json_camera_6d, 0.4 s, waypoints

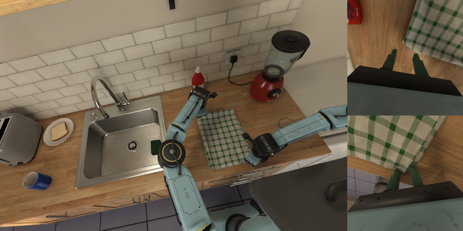R 387 219 809, 12 51 85, 70 -65 29, 29. L 135 -16 907, 8 35 93, 23 90 -36, 44. Camera 1773, -13 -52 -85
{"right": {"position": [0.387, 0.219, 0.809], "rotation": [-0.701, -0.566, 0.434, 0.704, -0.648, 0.291], "gripper": 0.029}, "left": {"position": [0.135, -0.016, 0.907], "rotation": [0.969, -0.247, 0.011, 0.235, 0.904, -0.359], "gripper": 0.044}}

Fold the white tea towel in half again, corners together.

{"right": {"position": [0.394, 0.217, 0.815], "rotation": [-0.698, -0.564, 0.441, 0.705, -0.650, 0.284], "gripper": 0.019}, "left": {"position": [0.135, -0.017, 0.908], "rotation": [0.969, -0.247, 0.011, 0.235, 0.903, -0.359], "gripper": 0.044}}
